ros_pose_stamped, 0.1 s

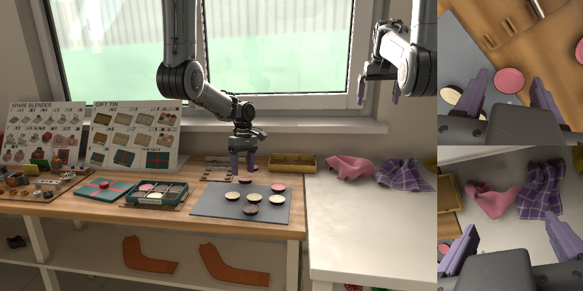R 361 -262 274, 17 0 -98, 0 -100 0, 94. L 273 172 44, -18 1 -98, 70 -70 -14, 60. Base. Camera -700 4 488, 91 24 -33, 23 -97 -6
right_pose: {position: {x: 0.3612, y: -0.2625, z: 0.2741}, orientation: {x: 0.996, y: 0.002, z: 0.088, w: 0.002}}
right_gripper: {position: 0.0940}
left_pose: {position: {x: 0.2734, y: 0.1720, z: 0.0445}, orientation: {x: -0.920, y: -0.382, z: 0.083, w: 0.040}}
left_gripper: {position: 0.0596}
base: {forward: 0.0000, left: 0.0000, turn_left: 0.000}

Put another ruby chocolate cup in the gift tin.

right_pose: {position: {x: 0.3613, y: -0.2623, z: 0.2740}, orientation: {x: 0.996, y: 0.002, z: 0.088, w: 0.001}}
left_pose: {position: {x: 0.2704, y: 0.1711, z: 0.0285}, orientation: {x: -0.920, y: -0.381, z: 0.083, w: 0.039}}
base: {forward: -0.0001, left: 0.0001, turn_left: 0.000}
